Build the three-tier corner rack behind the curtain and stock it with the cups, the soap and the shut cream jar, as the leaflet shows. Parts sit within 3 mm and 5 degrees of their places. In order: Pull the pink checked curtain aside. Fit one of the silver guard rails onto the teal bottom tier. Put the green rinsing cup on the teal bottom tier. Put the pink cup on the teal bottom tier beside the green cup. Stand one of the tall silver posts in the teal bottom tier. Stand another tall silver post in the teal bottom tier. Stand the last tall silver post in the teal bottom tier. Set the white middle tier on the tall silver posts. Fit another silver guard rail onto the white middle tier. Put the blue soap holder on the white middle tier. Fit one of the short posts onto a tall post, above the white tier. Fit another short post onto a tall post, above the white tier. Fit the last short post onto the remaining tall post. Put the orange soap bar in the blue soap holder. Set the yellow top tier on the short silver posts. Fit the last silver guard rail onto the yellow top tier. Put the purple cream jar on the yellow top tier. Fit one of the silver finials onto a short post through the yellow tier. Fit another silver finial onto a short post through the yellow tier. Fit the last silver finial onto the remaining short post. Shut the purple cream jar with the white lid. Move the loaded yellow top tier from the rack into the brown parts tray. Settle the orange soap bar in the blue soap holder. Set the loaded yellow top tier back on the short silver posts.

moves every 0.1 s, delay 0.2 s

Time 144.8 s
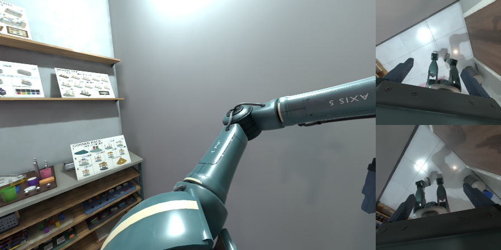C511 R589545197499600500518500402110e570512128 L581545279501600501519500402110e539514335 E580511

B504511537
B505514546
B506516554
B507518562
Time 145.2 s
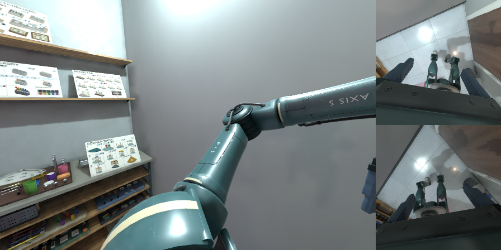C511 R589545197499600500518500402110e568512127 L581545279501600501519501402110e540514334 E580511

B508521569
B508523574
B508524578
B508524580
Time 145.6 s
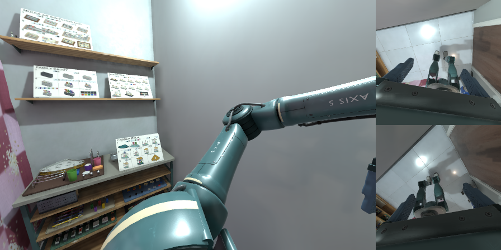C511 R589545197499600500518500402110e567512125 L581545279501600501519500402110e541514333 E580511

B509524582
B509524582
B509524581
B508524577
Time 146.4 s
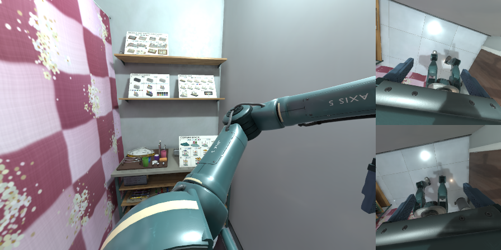C511 R589545197499600500518500402110e567512125 L581545279501600500519500402110e541514333 E580511

B505513546
B504511537
B503508527
B502505516
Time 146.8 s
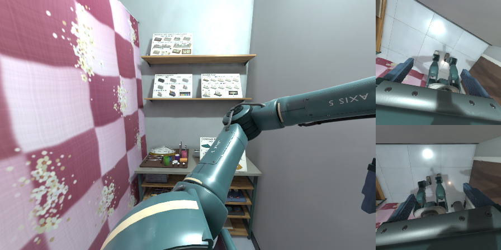C511 R589545197499600500518500402110e569512127 L581545279501600500518500402110e540514334 E580511

B501502507
B502501506
B505503513
B508507524
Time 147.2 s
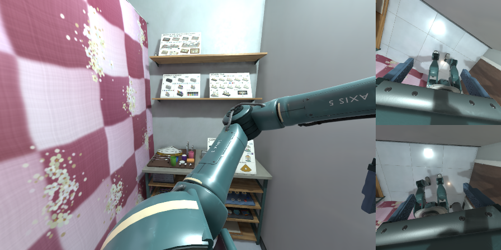C511 R589545197499600500518500402110e570512128 L581545279501600500518500402110e539514335 E580511

B511510534
B513513544
B515515552
B518517559
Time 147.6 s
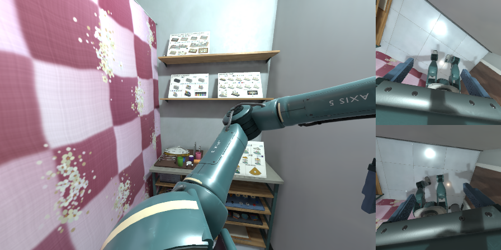C511 R589545197499600500518500402110e568512127 L581545279501600501519500402110e540514334 E580511

B520519565
B521521571
B522522576
B523523579
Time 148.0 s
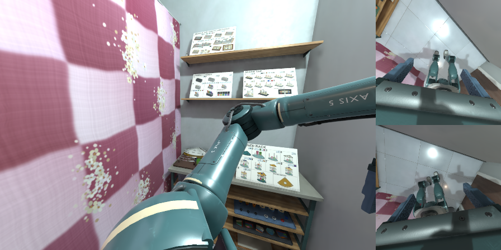C511 R589545197499600500518500402110e567512126 L581545279501600501519500402110e540514333 E580511

B524524581
B525525582
B525524583
B524524582
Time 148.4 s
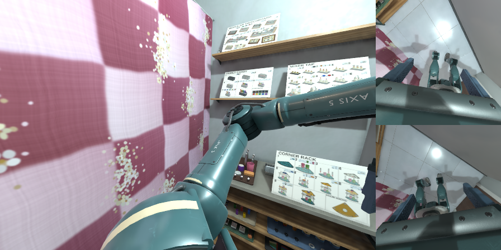C511 R589545197499600500518500402110e566512125 L581545279501600501519500402110e541514333 E580511

B523523579
B522522575
B521521571
B519519565
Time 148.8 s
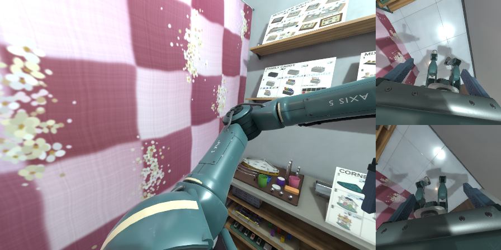C511 R589545197499600500518500402110e566512125 L581545279501600500519500402110e541514333 E580511

B517517558
B515514551
B513512543
B511509534
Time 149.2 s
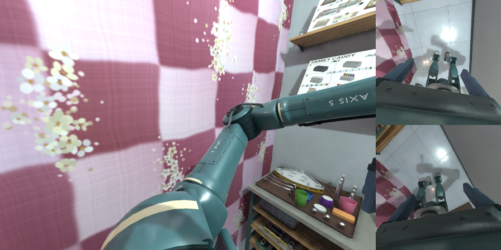C511 R589545197499600500518500402110e568512126 L581545279501600500519500402110e540514333 E580511

B508507524
B504504514
B502502506
B507501504
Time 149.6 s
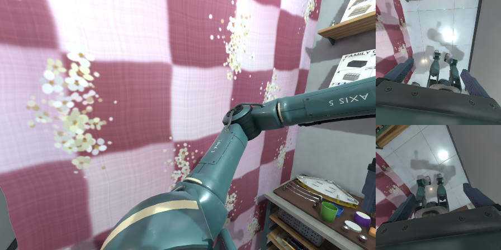C511 R589545197499600500518500402110e569512128 L581545279501600500518500402110e539514334 E580511

B518502507
B531504513
B542506519
B550508523
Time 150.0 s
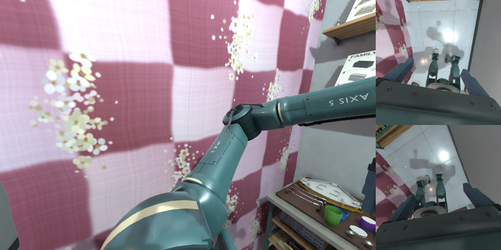C511 R589544197500600500518500402110e569512128 L581544279501600501518501402110e539514335 E580511

B557509526
B562510529
B566510531
B567510531
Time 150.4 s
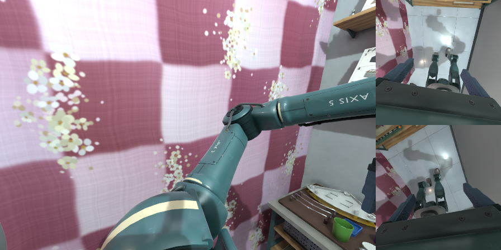C511 R589544197500600500518500402110e566512127 L581544279501600501518500402110e537514334 E580511

B566510530
B563510529
B558510527
B551508523
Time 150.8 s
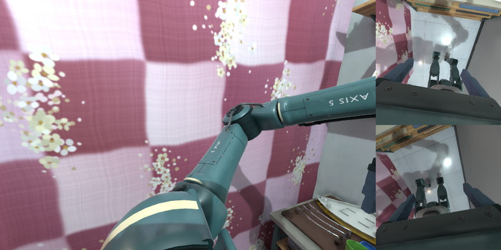C511 R589545197499600500518500402110e566512127 L581545279501600501519500402110e536514334 E580511

B543506519
B533504515
B521503510
B510502505
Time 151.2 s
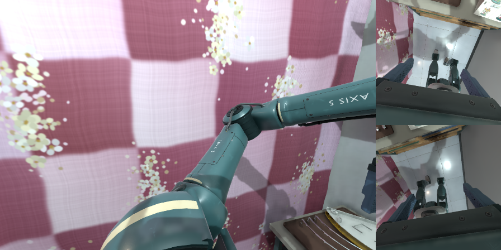C511 R589545197499600500518500402110e568512127 L581545279501600500519500402110e537514334 E580511

hold
hold
hold
hold
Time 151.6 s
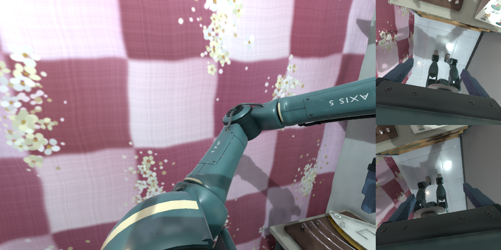C511 R589545197499600500518500402110e570512129 L581545279501600500519500402110e539514335 E580511

hold
hold
hold
E500503
E500514
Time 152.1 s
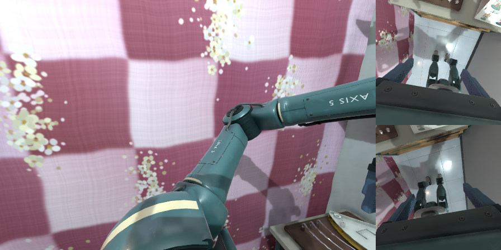C511 R589545197499600500518500402110e570512129 L581545279501600501518500402110e539514335 E580511

E500524
E500525
hold
hold
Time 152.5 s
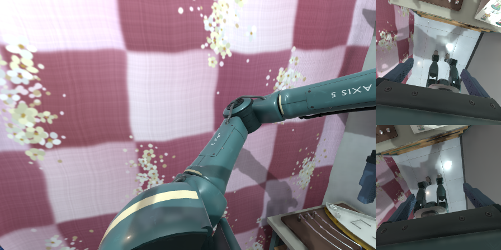C514 R589543197499600500518500402110e570510129 L581543279501600501518500402110e539513335 E580515

hold
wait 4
E492501
E472507
E442514
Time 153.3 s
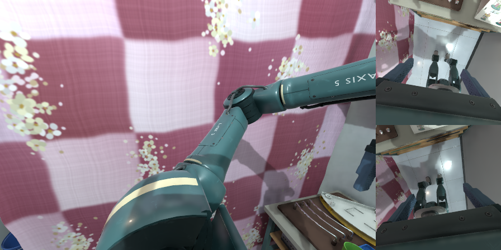C517 R589542197499600500518500402110e570509129 L581542279501600501518500402110e539512335 E580517

E410523
E381530
E359535
E346539
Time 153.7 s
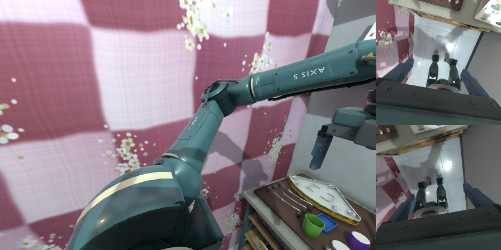C519 R593541215499600500536500407110e587508144 L569541294501600501537500407110e517511341 E569520

E342540
E349538
E366533
E392527
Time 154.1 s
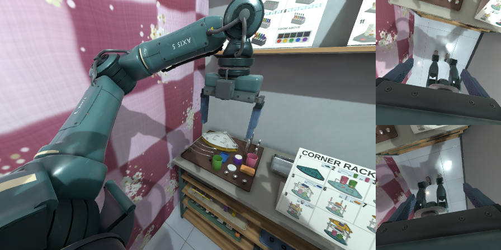C528 R581537272500600500584500446110e618504211 L516537322500600501584500446110e446507330 E533529

E425519
hold
hold
hold
